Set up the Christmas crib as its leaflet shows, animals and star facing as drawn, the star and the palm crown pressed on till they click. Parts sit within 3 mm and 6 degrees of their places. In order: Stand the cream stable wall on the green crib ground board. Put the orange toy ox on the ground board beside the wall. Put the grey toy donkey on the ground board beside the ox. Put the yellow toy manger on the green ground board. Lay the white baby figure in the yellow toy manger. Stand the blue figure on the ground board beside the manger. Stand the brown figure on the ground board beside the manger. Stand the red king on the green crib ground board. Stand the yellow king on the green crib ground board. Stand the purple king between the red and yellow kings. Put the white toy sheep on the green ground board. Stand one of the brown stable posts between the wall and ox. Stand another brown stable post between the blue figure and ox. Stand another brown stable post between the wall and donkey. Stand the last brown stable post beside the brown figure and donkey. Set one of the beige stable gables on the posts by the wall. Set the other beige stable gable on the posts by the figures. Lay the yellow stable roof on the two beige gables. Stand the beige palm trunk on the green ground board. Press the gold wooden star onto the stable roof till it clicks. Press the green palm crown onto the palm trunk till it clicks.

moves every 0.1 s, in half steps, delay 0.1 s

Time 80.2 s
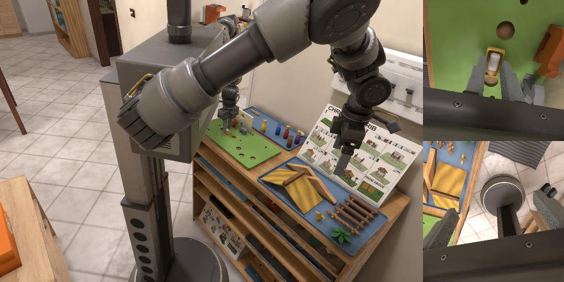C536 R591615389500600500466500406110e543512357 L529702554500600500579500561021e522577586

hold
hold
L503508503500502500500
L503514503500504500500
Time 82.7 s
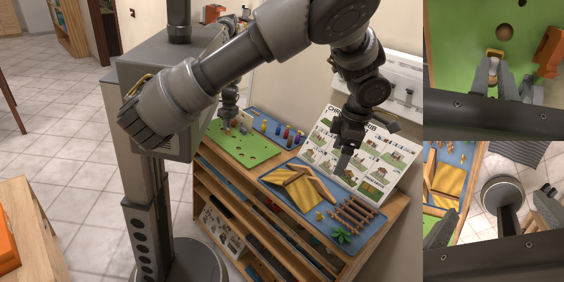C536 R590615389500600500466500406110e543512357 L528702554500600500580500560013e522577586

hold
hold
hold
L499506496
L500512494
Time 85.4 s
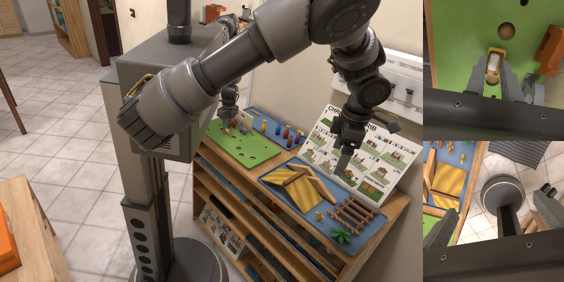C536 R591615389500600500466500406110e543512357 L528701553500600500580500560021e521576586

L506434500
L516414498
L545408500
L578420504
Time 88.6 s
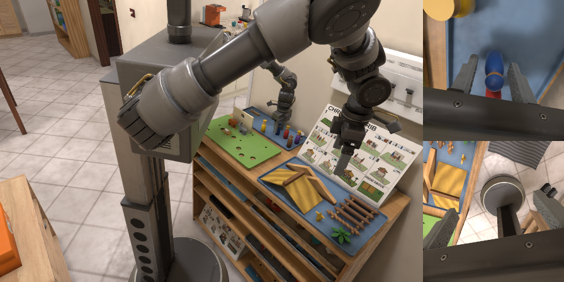C536 R591615389500600500466500406110e543512357 L602708560500600500580500560044e555598567

hold
hold
L501500499500500500460
L501500499500500500460
L499498499500500500460
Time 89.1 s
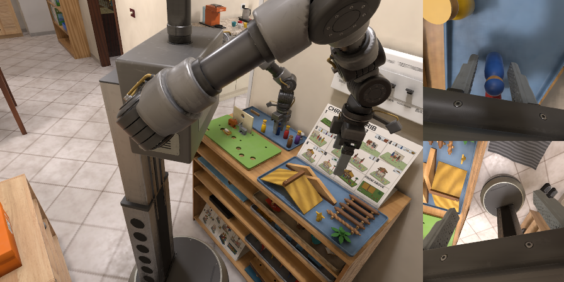C536 R591615389500600500466500406110e543512357 L602709561500600500580500560042e556599566

L499498499500500500473
hold
L500500500
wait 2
L500484500
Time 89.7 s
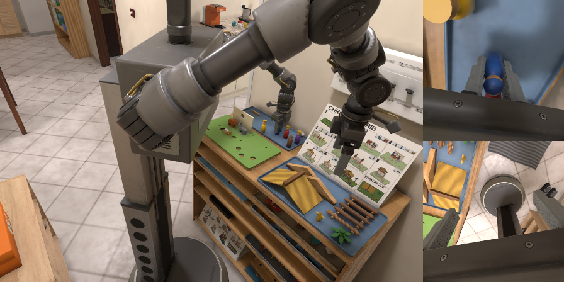C536 R591615389500600500466500406110e543512357 L602709560500600500580500560023e556599566

L500464500
L500428497
L496398496
L487376496
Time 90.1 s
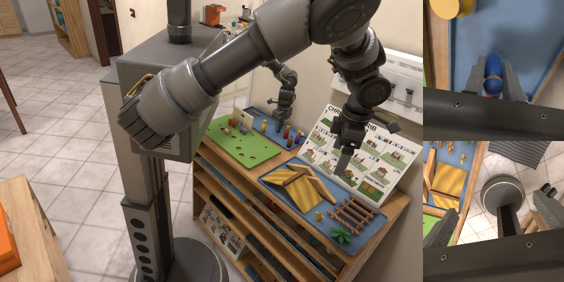C536 R591615389500600500466500406110e543512357 L602702560500600500580500560023e554595569

L472374500
L439396508497500503500
L407426512497500506500
L380462514496500507500
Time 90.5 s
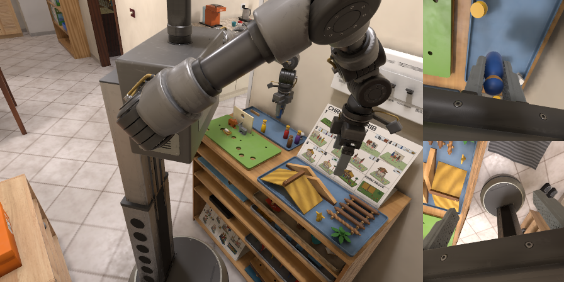C536 R591615389500600500466500406110e543512357 L598680560501600500580499560023e544583577

L370482513496500507500
L364492510494500509500
L361494507494500509500e407454529
L364496504494500509500e407458523
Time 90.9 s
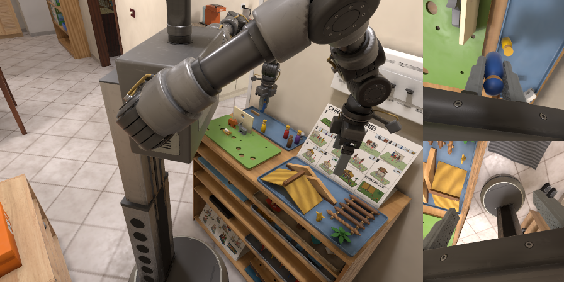C536 R590615389500600500466500406110e543512357 L572673562496600498580505560023e526574585

L366498503494500506500
L366498505494500506500
L367504507496498507500
L381532507496500507500
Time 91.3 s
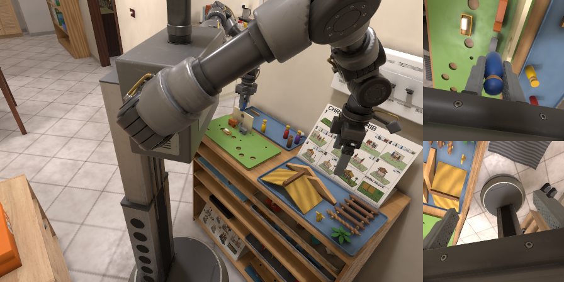C536 R591615389500600500466500406110e543512357 L548672562493600495580509560023e508565588

L402568508496500504500e483504500
L439596508497500503500e524536501
L477604506e557554499
L499594501
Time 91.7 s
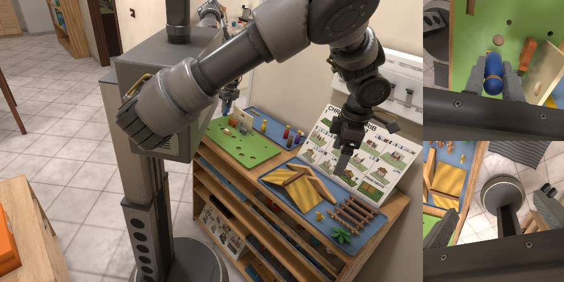C536 R590615389500600500466500406110e543512357 L525684563489599492579514560023e503564588

L501576499
L501550496
L500532497
L499514499
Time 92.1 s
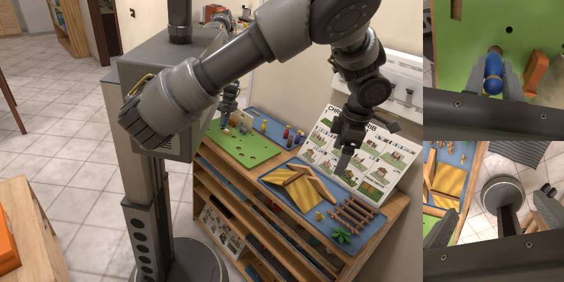C536 R591615389500600500466500406110e543512357 L525700563488599492579514560023e516574587

hold
hold
L499502499
L499506499
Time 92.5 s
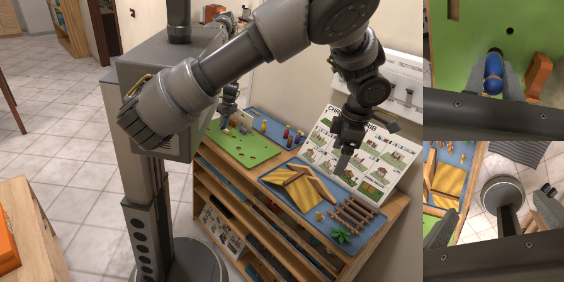C536 R590615389500600500466500406110e543512357 L524702563489599492579514560023e518575587

L497510500
L499510501
L499506501
Le510500501
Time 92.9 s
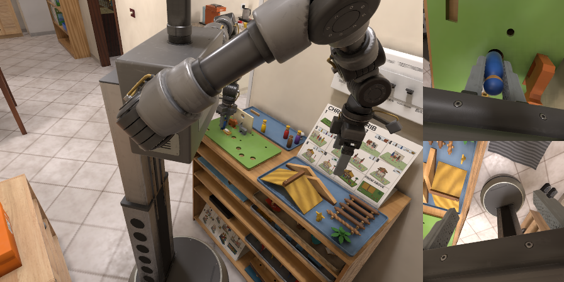C536 R591615389500600500466500406110e543512357 L524704563489599492579514560023e520576586

L500500503
L500502503
L503504500501500499500
L501504499504500496500
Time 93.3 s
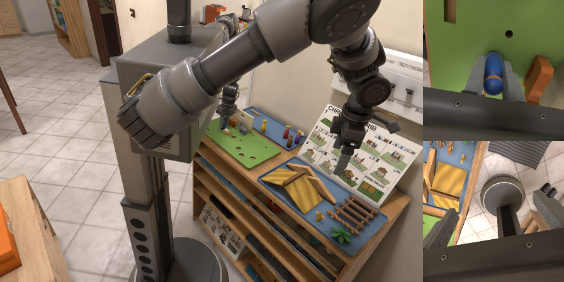C536 R591615389500600500466500406110e543512357 L524704564489599492579514560023e521576586

L500506497506500491500
L499508499508500489500
L499508499510500487500
L499506499510500487500
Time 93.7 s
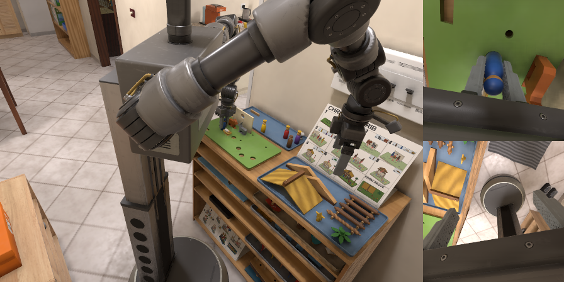C536 R590615389500600500466500406110e543512357 L524706563493600496579508560023e521577586

L499504499506500491500
hold
hold
L500500500500500500514
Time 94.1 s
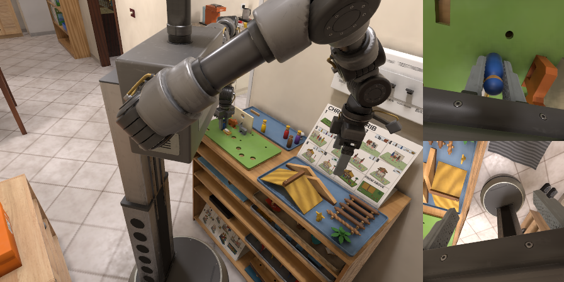C536 R590615389500600500466500406110e543512357 L524707563499600500580501560023e522578586

L500500500500500500510
hold
hold
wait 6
L499484499500500500511
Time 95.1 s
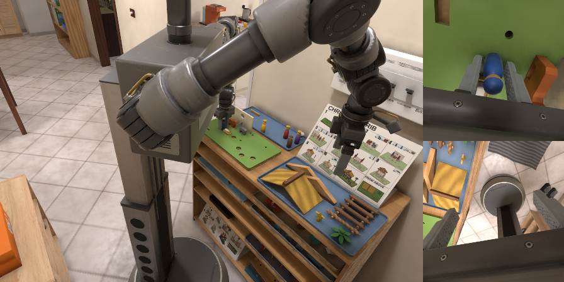C536 R591615389500600500466500406110e543512357 L524707563499600500580501560033e522578586

L499462501
L499426501
L504398501e425416511
L517380505e424408504
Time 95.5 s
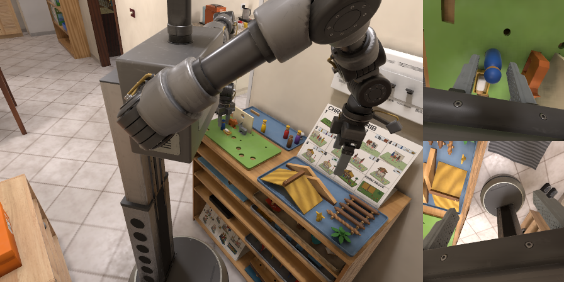C536 R591615389500600500466500406110e543512357 L524700563499600500580501560044e516571587

L537382511500500500500e436422496
L572412518
L605450522
L630486519
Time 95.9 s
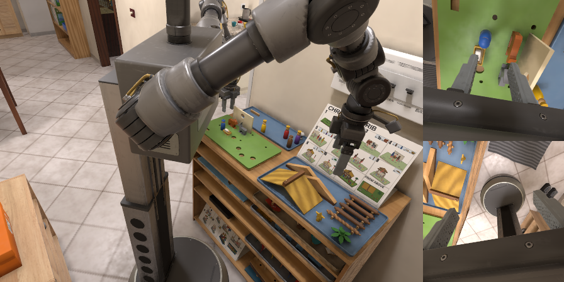C536 R590615389500600500466500406110e543512357 L531677566500600500580500560044e503556587

L643504511
L639512499
L631510486
L630512471
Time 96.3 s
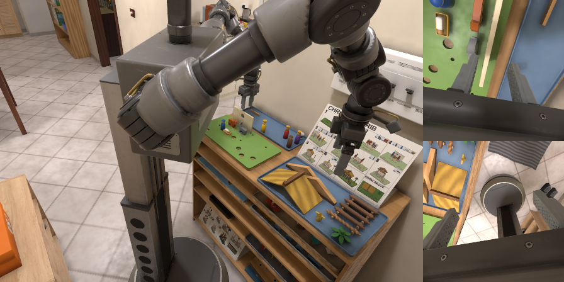C536 R591615389500600500466500406110e543512357 L558676569499600500580501560044e516565587

L631514458501500499500
L625518447
L620518438
L610518425e598554443
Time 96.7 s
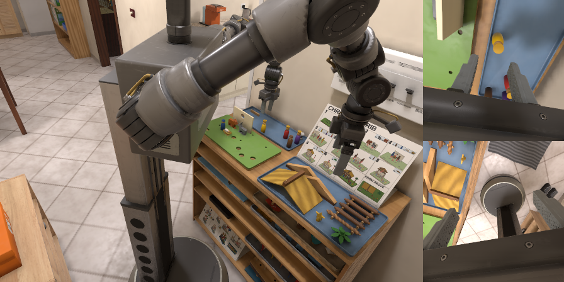C536 R590615389500600500466500406110e543512357 L581678564499600500580501561044e535580582

L601518411
L583518399
L561520395
L542524412
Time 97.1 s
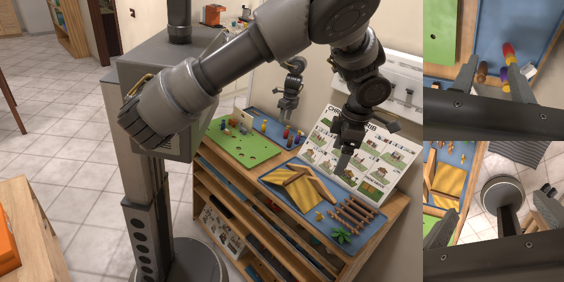C536 R591615389500600500466500406110e543512357 L605683546499600500580501560044e555591569

L528528432
L512530465
L506526489
L501516501
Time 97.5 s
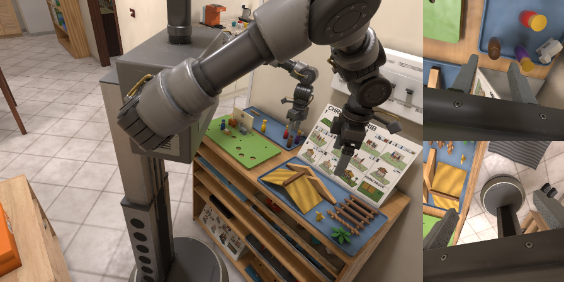C536 R591615389500600500466500406110e543512357 L612688532499600500580500560044e564597560

hold
hold
hold
hold
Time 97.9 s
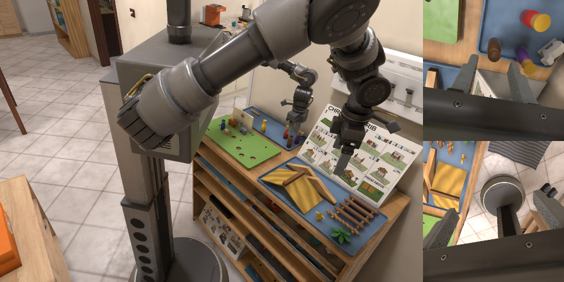C536 R591615389500600500466500406110e543512357 L612690532500600500580500560044e564598559

L499510501
L500522503
L500544503
L501556501
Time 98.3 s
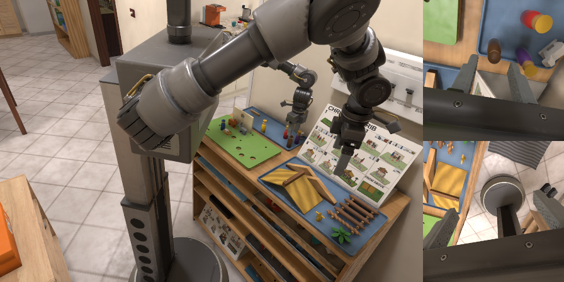C536 R590615389500600500466500406110e543513357 L612693532499600500580500560044e564599559

L500560500
L499548499
L497536500
L499522499
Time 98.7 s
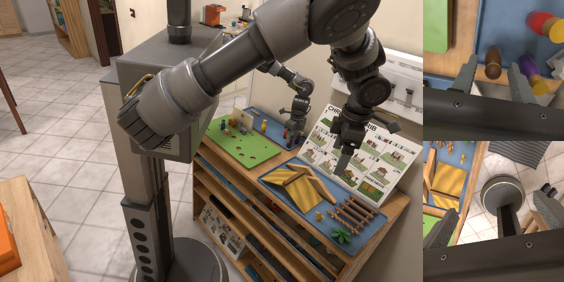C536 R591615389500600500466500406110e543512357 L612703532499600500580501560044e565605556

L499510499
hold
L500500500
L501500501499500499460
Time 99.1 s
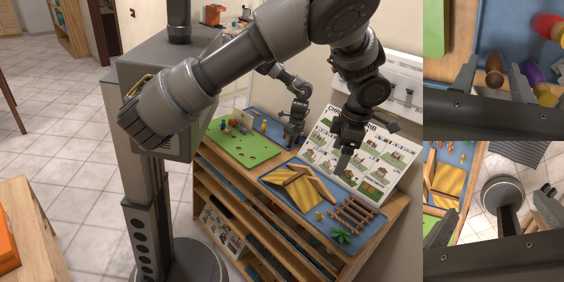C536 R591615389500600500466500406110e543512357 L612707532500600500580500560044e565606555

L500500500499500499460
L500498500500500500460
L499498499500500500466
hold
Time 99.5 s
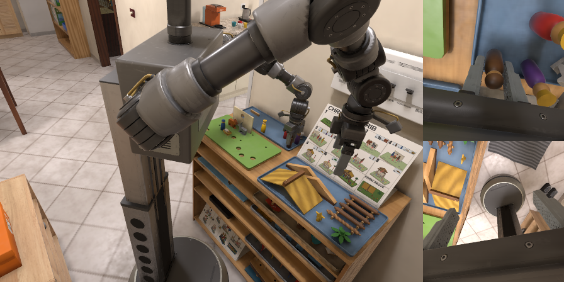C536 R591615389500600500466500406110e543512357 L612707532500600500580500560024e565606555

L500500500
hold
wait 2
L497482500
L492464503
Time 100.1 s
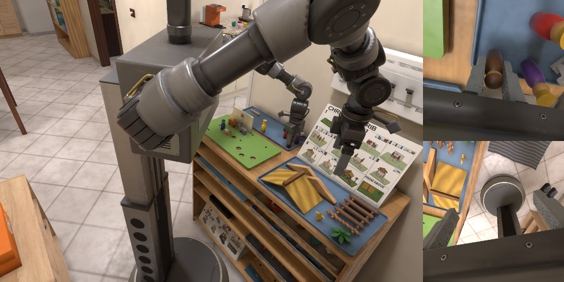C536 R591615389500600500466500406110e543512357 L612707532500600500580500560023e565606555

L468448507
L434442511499500504500
L397450517497500506500
L372466522496500507500
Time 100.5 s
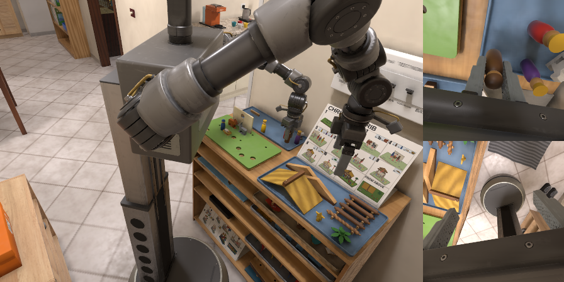C536 R591615389500600500466500406110e543513357 L606698533500600500580500560023e560601562

L364478527496500507500
L370482527494500509500
L370484527494500509500
L366482525494500509500
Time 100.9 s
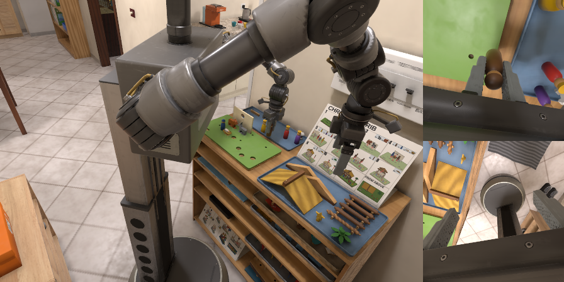C536 R590615389500600500466500406110e543513357 L580692537496600497580505560023e545592575

L364480527496500507500
L364482527496500507500
L377498525494500506500
L397516522494500506500
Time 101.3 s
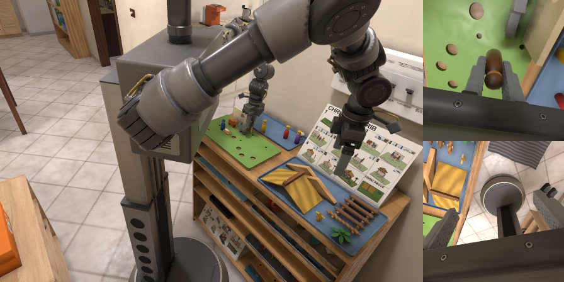C536 R591615389500600500466500406110e543513357 L553688542491599495579510560023e531580583

L435540515
L473558507
L496554501
L500538500
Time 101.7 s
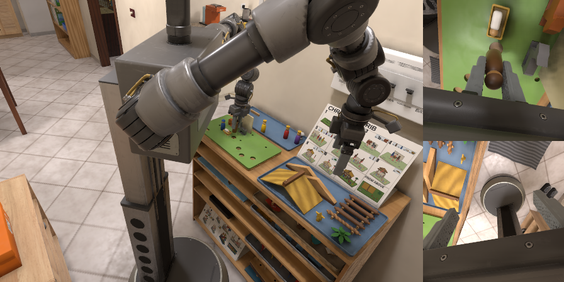C536 R590615389500600500466500406110e543512357 L539695545489599492579514560023e527578584

hold
L497504500
hold
hold
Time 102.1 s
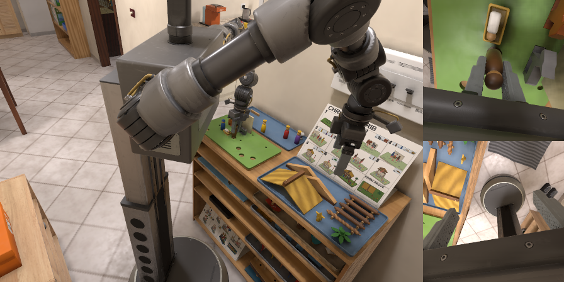C536 R591615389500600500466500406110e543512357 L539700545489599492579514560023e528582584

hold
L501504499
L500508497
L500512497
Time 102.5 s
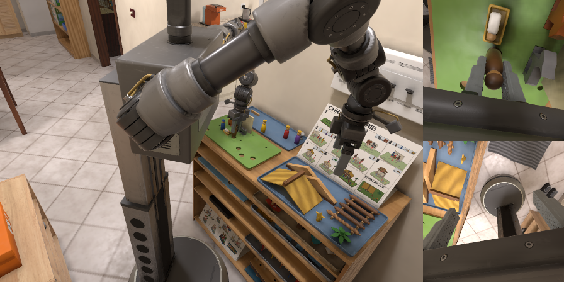C536 R591615389500600500466500406110e543512357 L539700545489599492579513560023e528582584

L499510499
L501508499
hold
L503502500
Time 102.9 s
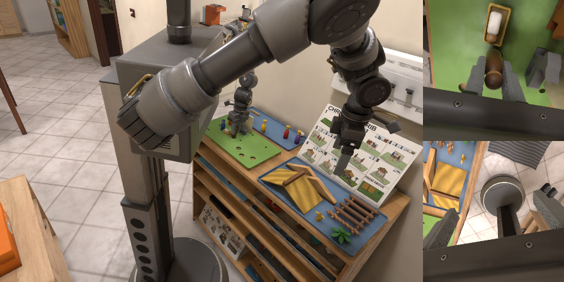C536 R590615389500600500466500406110e543512357 L539703544489599492579514560023e529584583

hold
L501502499501500499500
L501504499503500497500
L500506497506500491500
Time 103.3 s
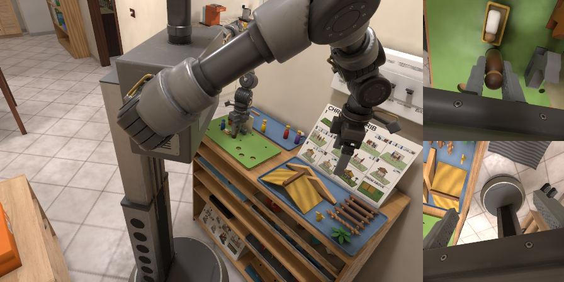C536 R591615389500600500466500406110e543512357 L539703544489599493579513560023e529584583

L499508499508500489500
L497510497510500487500
L497510497510500487500
L497506497506500491500
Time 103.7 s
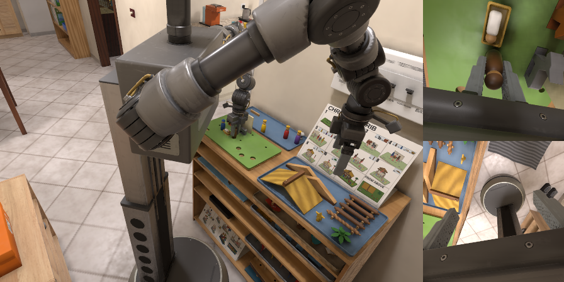C536 R590615389500600500466500406110e543512357 L539705544496600498580505560023e529586583

L499504499501500496500
hold
hold
L500504500500500500515
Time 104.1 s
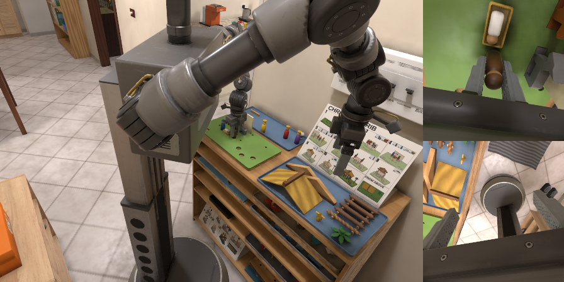C536 R590615389500600500466500406110e543512357 L539705544500600501580499560023e529586583

L500502500500500500510
hold
hold
hold
